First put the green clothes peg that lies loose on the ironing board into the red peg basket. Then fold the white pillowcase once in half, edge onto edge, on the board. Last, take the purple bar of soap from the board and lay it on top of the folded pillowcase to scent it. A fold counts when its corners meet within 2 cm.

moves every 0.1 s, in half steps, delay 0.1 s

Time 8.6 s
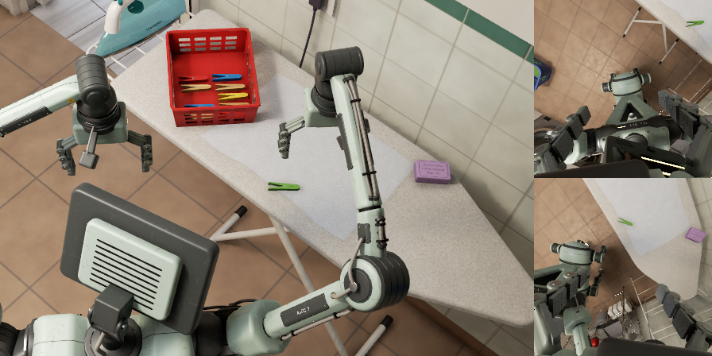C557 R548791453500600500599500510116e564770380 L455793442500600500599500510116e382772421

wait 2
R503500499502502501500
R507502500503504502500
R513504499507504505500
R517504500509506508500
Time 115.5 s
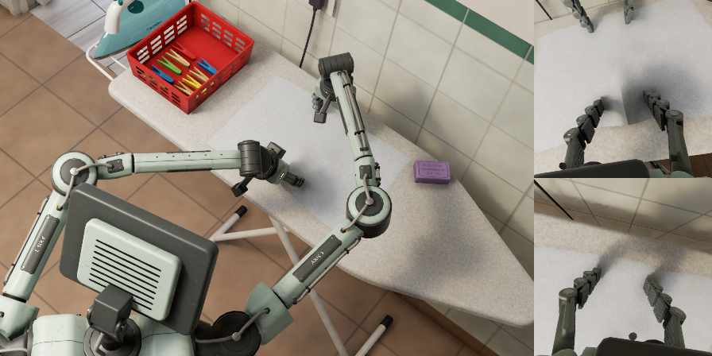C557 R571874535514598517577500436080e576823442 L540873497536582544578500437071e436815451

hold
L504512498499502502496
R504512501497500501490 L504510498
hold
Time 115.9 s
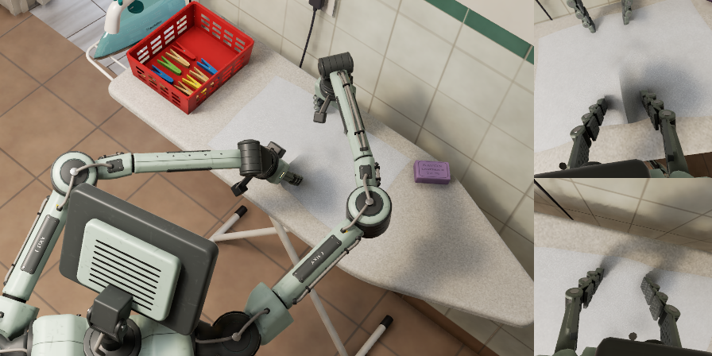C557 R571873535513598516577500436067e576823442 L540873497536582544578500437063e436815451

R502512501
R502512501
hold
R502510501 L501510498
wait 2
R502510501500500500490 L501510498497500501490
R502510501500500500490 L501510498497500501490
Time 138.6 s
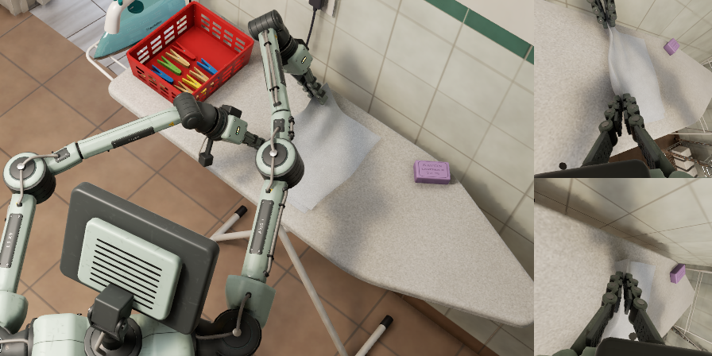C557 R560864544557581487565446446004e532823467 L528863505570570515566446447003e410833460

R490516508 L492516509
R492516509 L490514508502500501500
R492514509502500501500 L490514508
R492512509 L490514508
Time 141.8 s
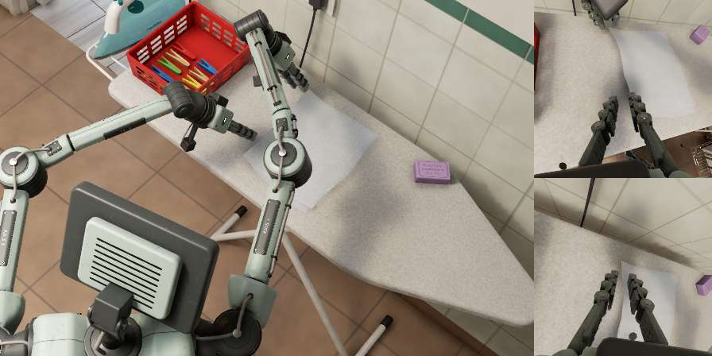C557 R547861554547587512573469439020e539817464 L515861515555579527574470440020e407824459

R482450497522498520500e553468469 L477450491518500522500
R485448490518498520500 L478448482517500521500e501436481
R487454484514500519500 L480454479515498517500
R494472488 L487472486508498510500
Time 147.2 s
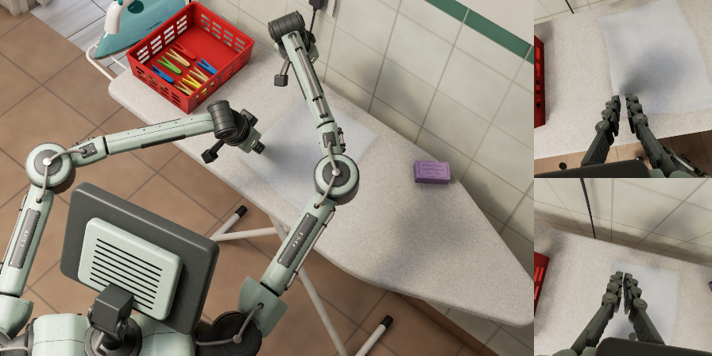C557 R555850546527593525577495437004e562813451 L523864506532587537577499436012e423814455

R551510479495500507500 L519496465500500490500
R551512479495500507500 L525496457500500490500
R551512479497500508500e528504478 L530496453500500490500
R551514479497500508500 L536498452498500489500
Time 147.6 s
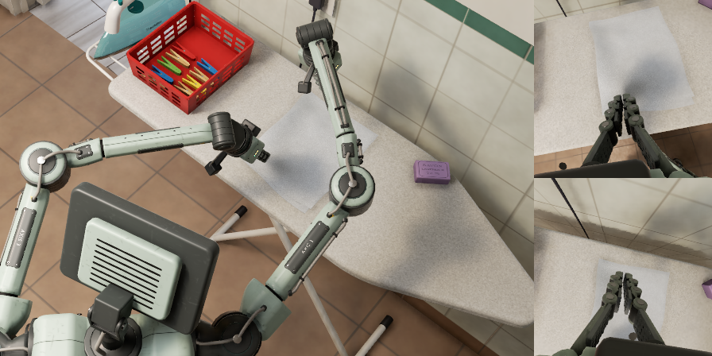C557 R566852541522595522577497437004e569815446 L528863498539584537577493436003e422813454

R551514479497500508500 L536498452498500489500
R549516478495500507500 L533498455500498490500
R546518479495500507500 L531500458500498490500
R545520480495500504500 L531504463498500489500
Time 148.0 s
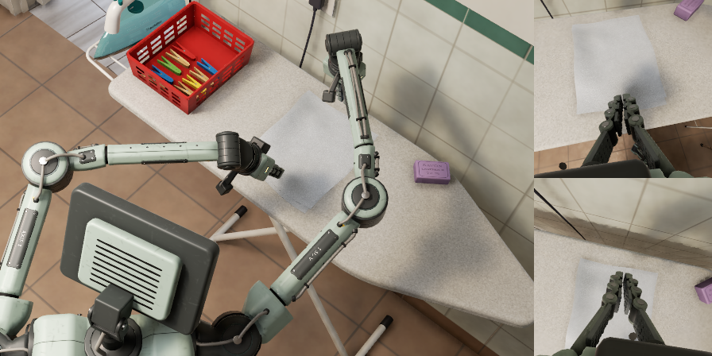C557 R577856537516597520578500437004e574818442 L536862487545581537577487437003e424812454

R544524482495500504500 L531508466498500489500
R541528482495502504500 L530512467500500490500
R539528483496502502500 L529514469500500490500
R536528483496500502500 L527514472498500492500
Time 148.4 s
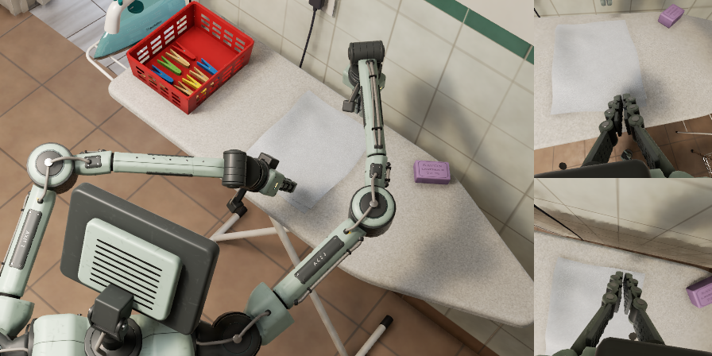C557 R587861532513598516577500436004e578821439 L542864479551578537575480438003e426814453

R534528487 L526514477498498492500
R531528487498500503500 L525514478500498493500
R525524488496500502500 L521512480499500494500
R515514493 L511508488
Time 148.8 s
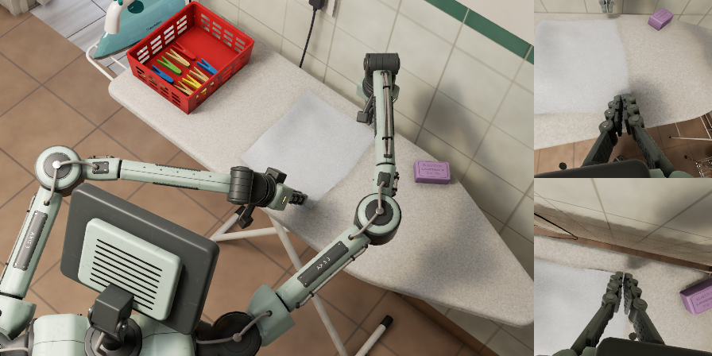C557 R594867529511598514577501437004e580824437 L548867474555575537575475438003e430815453

hold
hold
hold
R500506500e501494498 L501506498
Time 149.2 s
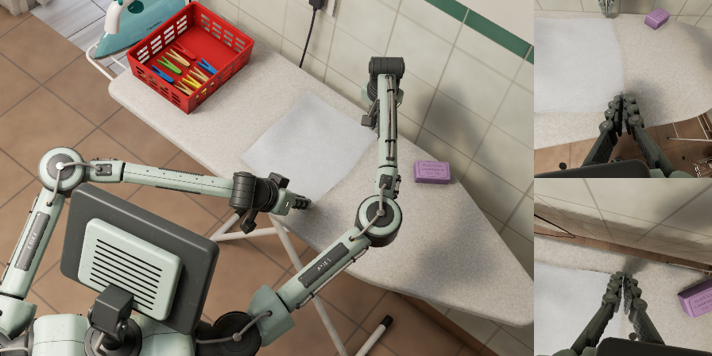C557 R595869529511598513577500437004e580824437 L549868473556574537575474438003e430815453

R501512503 L499512497
R499514504 L498514496
R501514503 L498514496501500498500
R501508503
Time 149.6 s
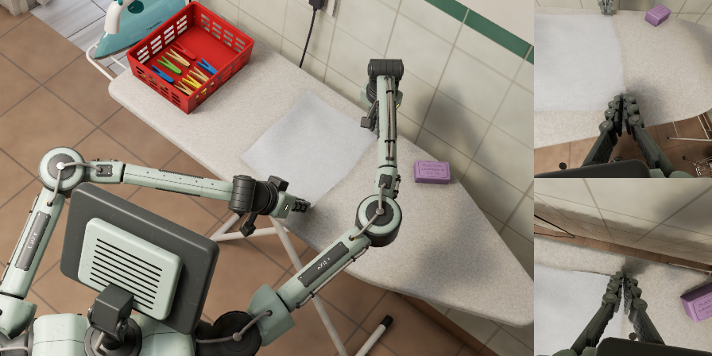C557 R595871529511599513577500437004e580824437 L549871472556574537574474438003e430816453

R500502500
hold
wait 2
R500502500 L500502500
L502502501
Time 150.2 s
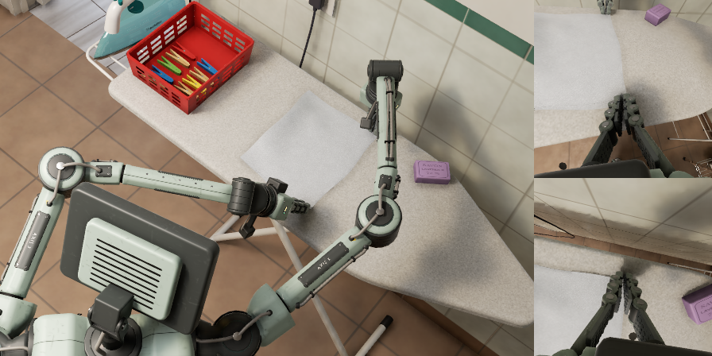C557 R595872529511598513577500437004e580825437 L549871472556574537574474438003e430816453

R502504501 L502502501
R502504501 L502502501
R500504500
R500504500 L502502501
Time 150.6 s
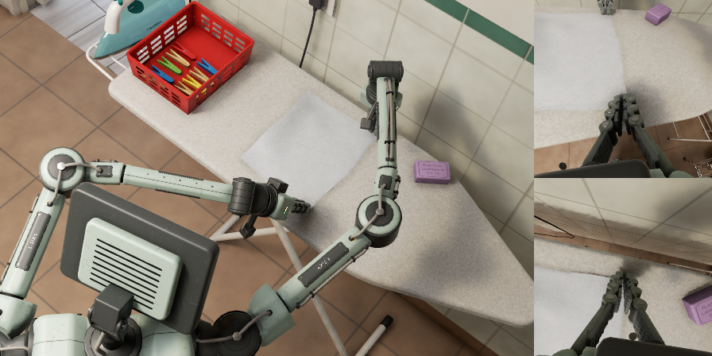C557 R595872530511598513577500437004e580825437 L549872473556574537574474438003e430817453

L502502501
R500504500 L502502501
L502502501
L502504501
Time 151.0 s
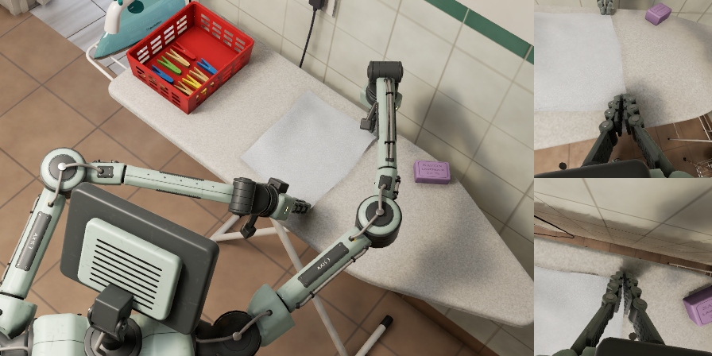C557 R595873529511598513577500437003e580825437 L549872473556574537574474438003e430817453

hold
L502502501
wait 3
R498504499 L503502502
R497506498 L504502505
R498506496 L504502505
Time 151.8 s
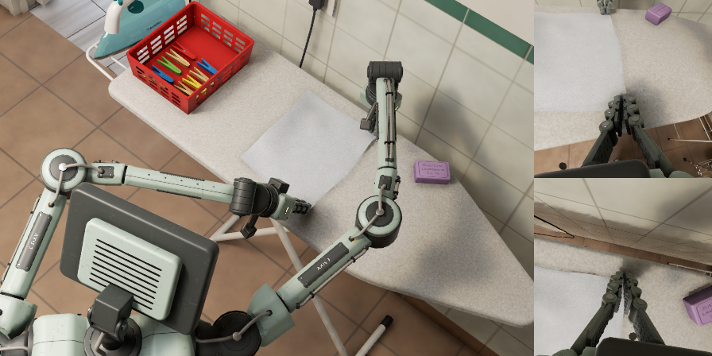C557 R595873529511598514577500437003e581825437 L550872473556574537574474438003e431817453

R496506495 L504502505
L504502505
R498506496 L504502505
R497506498
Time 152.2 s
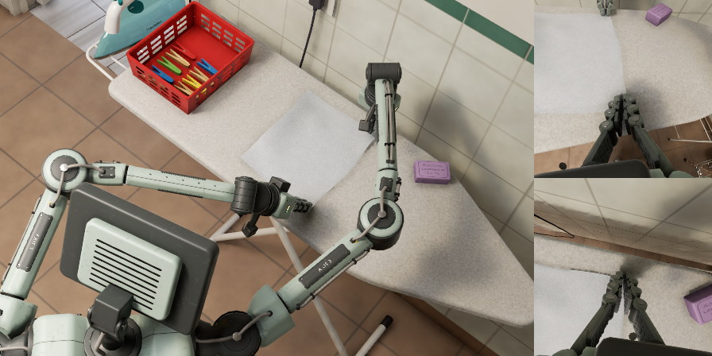C557 R595873529511598514577500437003e582825436 L550872474556574537574474438003e431817453

hold
R498506499
hold
R498504499
R500494500 L500502500
R497484498
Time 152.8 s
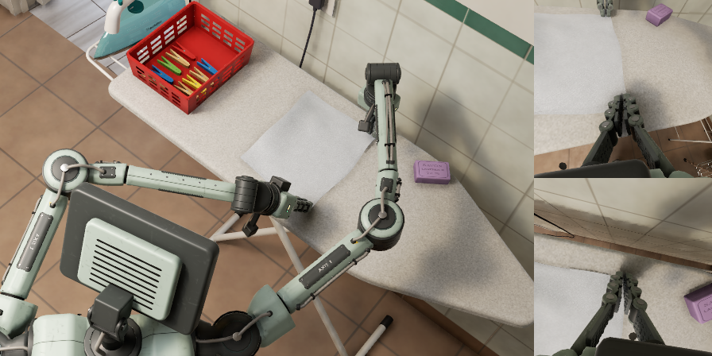C557 R594873528511598513577500437004e581825436 L550872474556574537574474438003e431817453

R486476493499506502500 L498502499
R474476485498514503500 L499502497
R468476480498518503500 L498502496
R463478477497520505500
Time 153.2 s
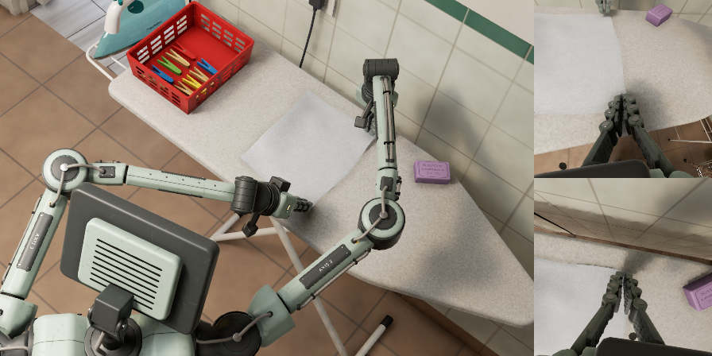C557 R590868526511599512573500431004e582823435 L550872474556574537574474438003e431817453

R459476474497520505500
R457478475497522505500
R453482473495524504500
R451486473494524505500e502488494
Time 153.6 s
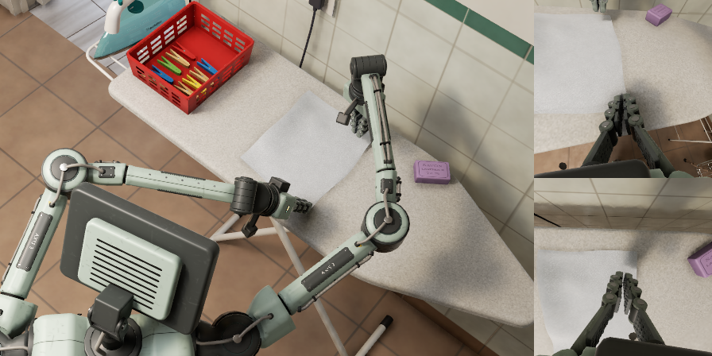C557 R581863520509599508560501420004e583822433 L550872474556574537574474438003e431817453

R449490472495524507500
R448496469497524505500
R447500468497524505500
R446502470495522507500
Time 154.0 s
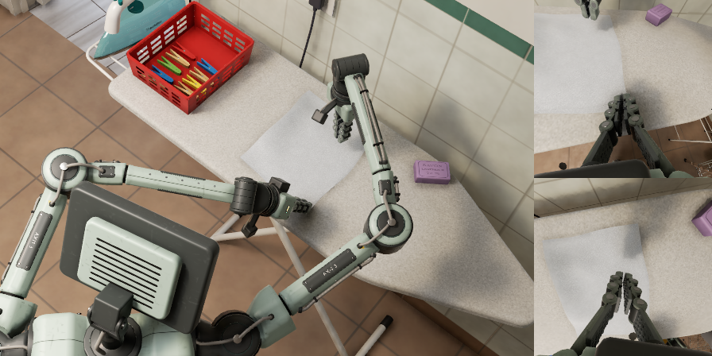C557 R569861514507600504544500410004e585821431 L550872473556574537574474438003e431817453

R447506471495522507500
R447508471498522506500
R449510472498520506500
R452512474498518506500e503498492
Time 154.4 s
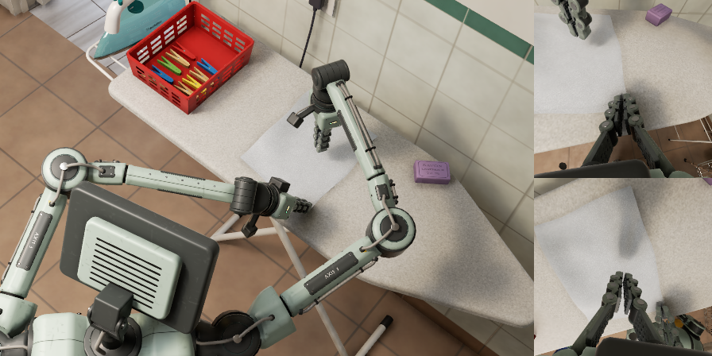C557 R557862507504600502528501404004e586823429 L550872473556574537574474438003e431817453

R454514475497518505500
R458512476498518503500
R462516478499516504500
R466516482499512504500
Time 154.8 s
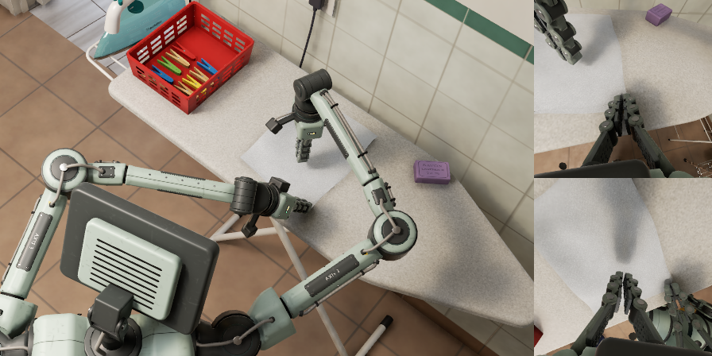C557 R547865501501600500515500401004e586823428 L550872473556574537574474438003e431817453

R481510489498506503500
hold
R500500500
hold
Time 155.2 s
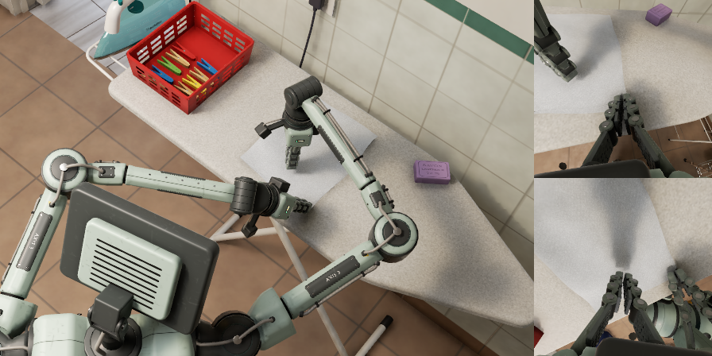C557 R544867499499600500510500401004e587823428 L550872473556574537574474438003e431817453

hold
R500506500
R500512500
R500514500501502498500
R500514500
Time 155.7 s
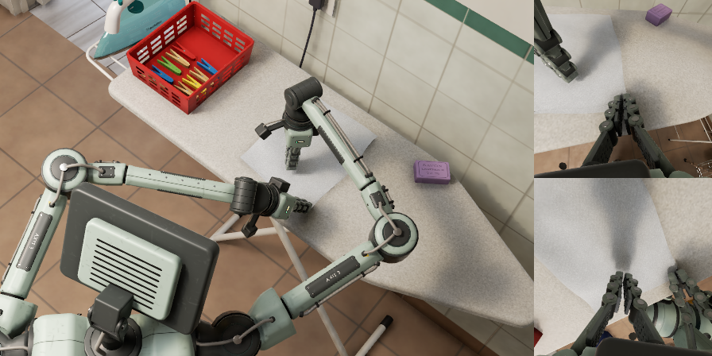C557 R544868499499600500510500401004e587824428 L550872473556574537574474438003e431817453

R500514500
R500514500
hold
hold
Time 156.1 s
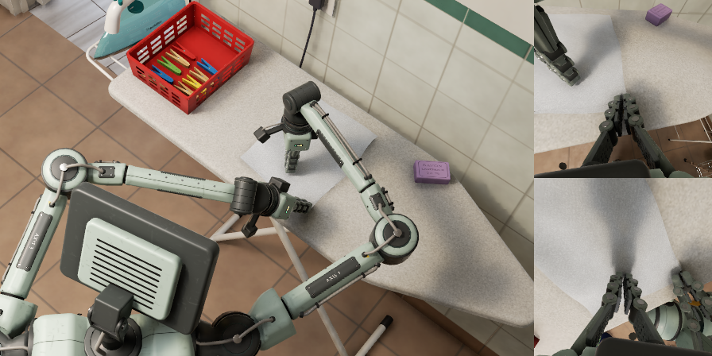C557 R543871499500600500510500400004e587825428 L550872473556574537574474438003e431817453

hold
R500502500
R500504500 L500504500
R500506500 L502504501
R500506500
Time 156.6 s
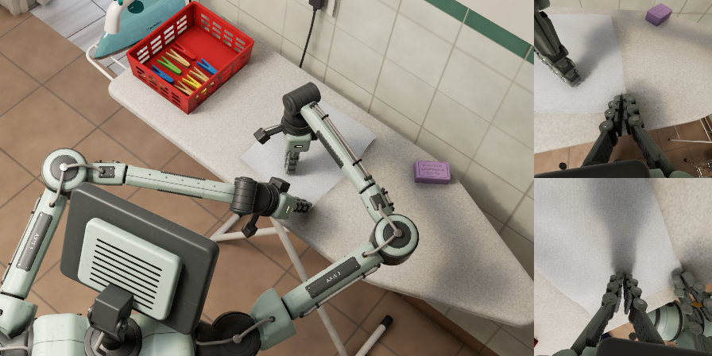C557 R543872499500600500510500400004e587825428 L550872473556574537574474438003e431817453

R500506500
R499506502 L502506501
R500506500
R500508500
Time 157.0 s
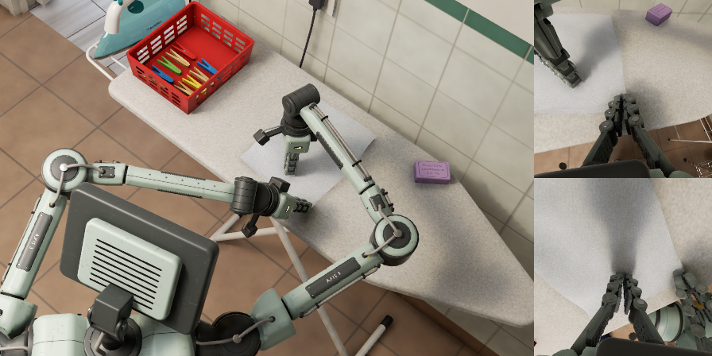C557 R543873499500600500510500400004e587825428 L550872473556574537574474438003e431817453

hold
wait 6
R499506502
R496506502
R495508504
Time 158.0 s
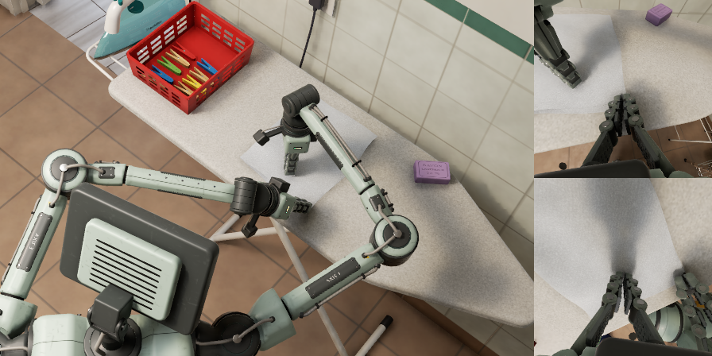C557 R543873499500600500510500400003e587825428 L550872473556574537574474438003e431817453

R492508504
R492506504
R492506504
R493506503
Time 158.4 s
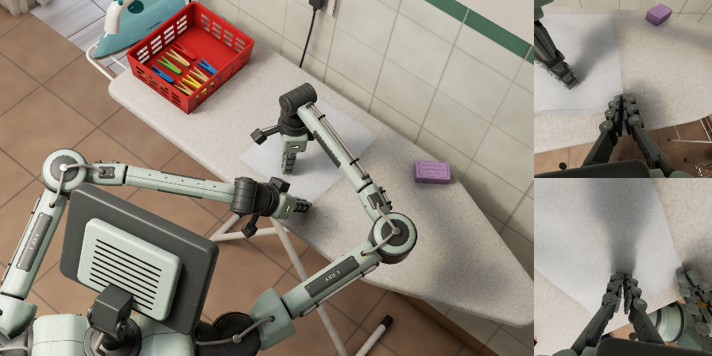C557 R542873500500600500510500400003e586825429 L550872473556574537574474438003e431817453

R493508503 L503506502
R495508504
hold
hold
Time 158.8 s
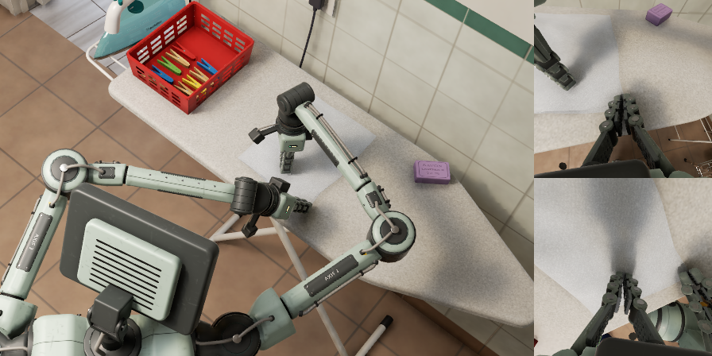C557 R541873500500600500510500400003e586825430 L550872473556574537574474438003e431817453

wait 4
R497508501
R494506501
R493506500 L502506501
R493508500
R494508498
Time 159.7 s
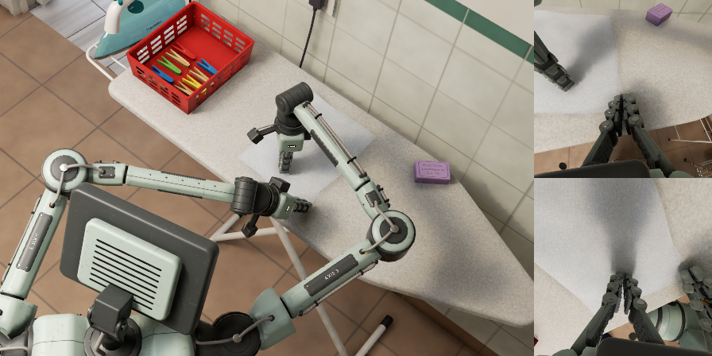C557 R540873500500600500509500400003e586825430 L550872473556574537574474438003e431817453

R492506497
R492506497
R493506500
R494508498
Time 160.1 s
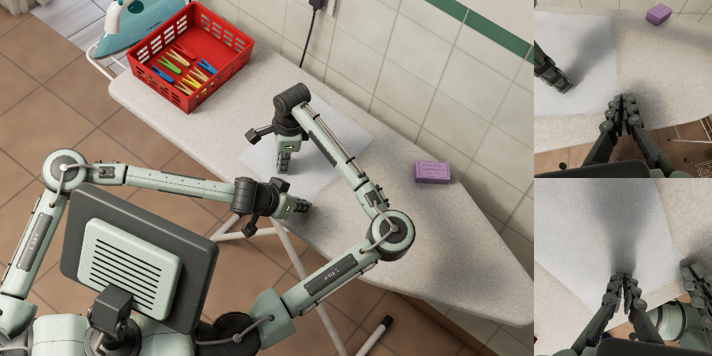C557 R539873500500600500510500400003e586825430 L550872473556574537574474438003e431817453

hold
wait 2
L502504501
L503498499
R500506500 L499490497
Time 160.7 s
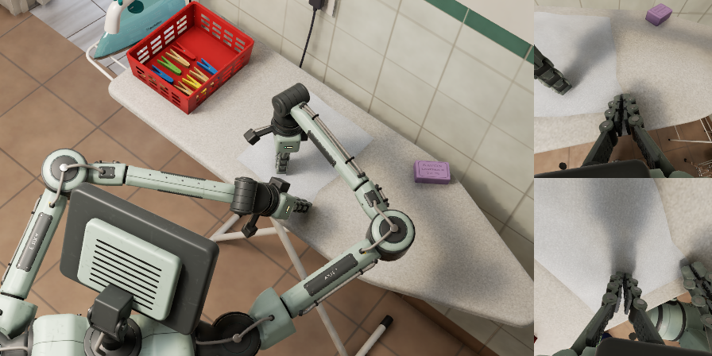C557 R538873500500600501510501400003e586825430 L550872473556574537574474438003e431817453

R498498499 L493484495499500502500
R499490502 L487482494498500506500
R504480508500496500500 L484480491498502506500
R508470513501494498500 L482478490498502506500
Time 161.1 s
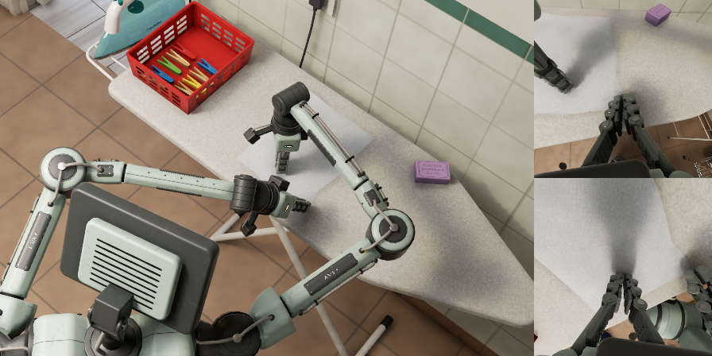C557 R538871500500600500510500401004e585824431 L548869472554576536575476438003e430814453

R509466518501492496500 L480476491497502508500
R512462521501490496500 L481476489497502508500
R514458522501490496500 L481476489497500508500
R514456522501490496500 L479476488497500508500
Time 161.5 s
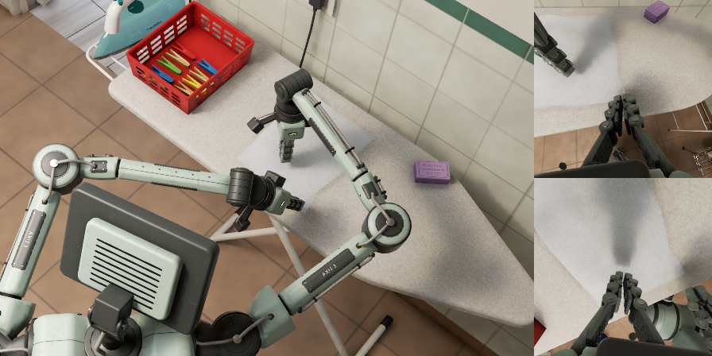C557 R541863504502600501517500401004e582821434 L544864470551579534575479438003e428811452

R511458522501490496500 L482476487497502508500
R510462521501490496500 L484480489497502508500
R511466520502490497500e486478510 L484482491497500508500
R510470517502492497500 L486484493498500506500
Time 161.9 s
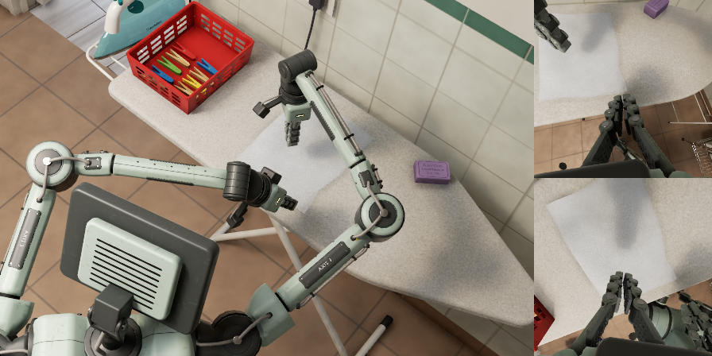C557 R543854509505600501525500403004e579817437 L540859467546583532576482437003e426807451

R507482507 L491490496
hold
hold
hold
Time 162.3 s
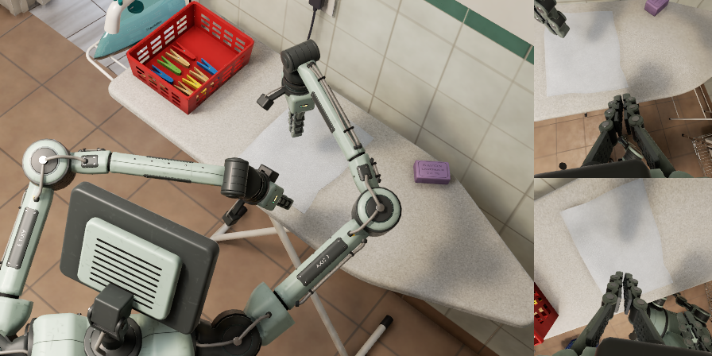C557 R545851511506600502527500404004e578816437 L538857466545584531576483437003e426806451

hold
hold
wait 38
R507500497500492500500 L489500512501502503500
R516502494499484502500 L476500525501502506500
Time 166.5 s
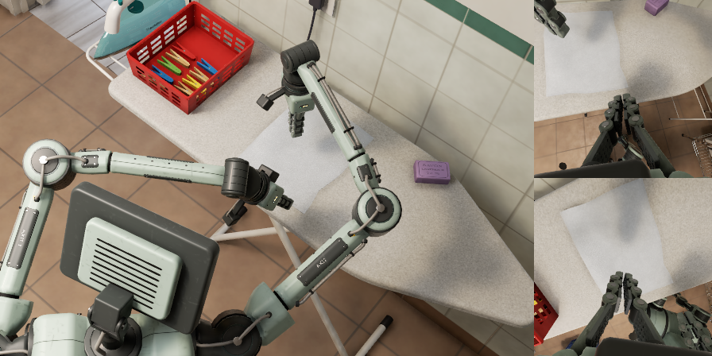C557 R545851510506600502529500404004e578816437 L537857467544584531576484437003e425806451

R521504490499482502500 L470502530503500507500
R521506488499480502500 L470504533504500508500
R519506486499478502500 L468504536504500508500
R517508485499476502500 L466504539503500509500
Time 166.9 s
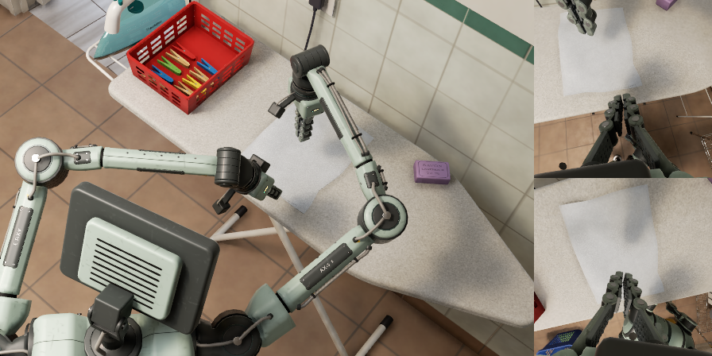C557 R550852508505600502544500410004e582818434 L530857475540586533577489437003e421806452

R514508483499476502500 L469504542503500509500
R512510479499476502500 L475504543505500511500
R507512476499474502500 L479506548505500511500
R504516473497472501500 L483508549504500508500
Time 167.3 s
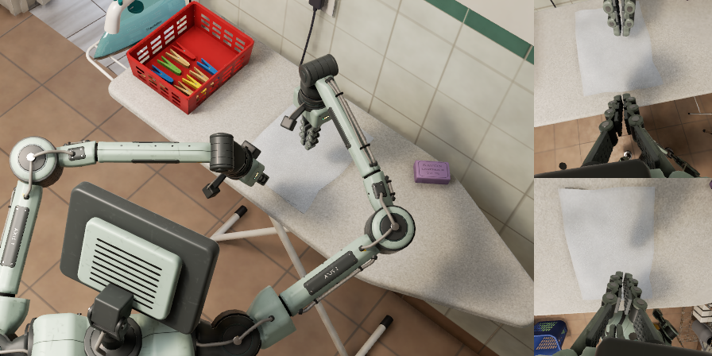C557 R552854503503600503561500420004e585821429 L524858485533587536577497436003e419807453

R499518470496472502500 L488510553503500507500
R496518468498474503500 L490510556
R494522467499474502500 L491516559
R492524465497474501500 L491520559500500500500
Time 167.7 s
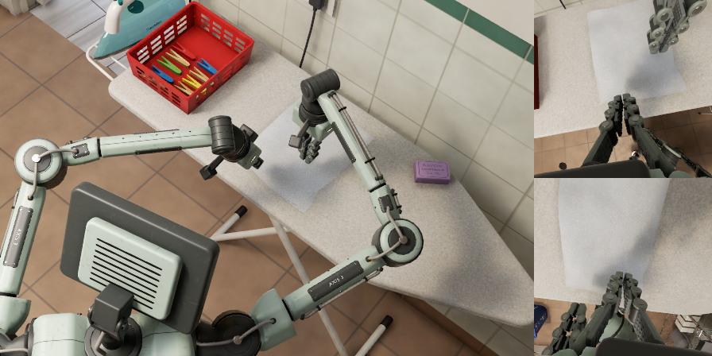C557 R552859496501600502576500435004e589825424 L522861497530588536577500436003e421811454

R492526470497476501500 L492520553
R494528474496478502500 L494520544500500500500
R494528481496482502500 L496522534
R495530487499488502500 L497526525
